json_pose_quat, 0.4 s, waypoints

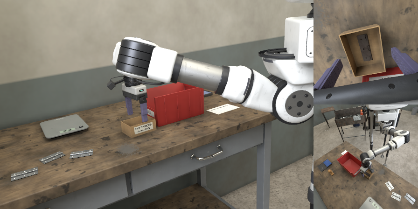R 728 -261 66, 0 0 -100, 76 -65 0, 104. Camera 342 683 413, 29 -91 -29, -96 -28 -9
{"arm": {"position": [0.728, -0.261, 0.066], "rotation": [0.000, 0.909, 0.417, 0.001], "gripper": 0.104}}

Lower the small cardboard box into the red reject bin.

{"arm": {"position": [0.728, -0.261, 0.036]}}
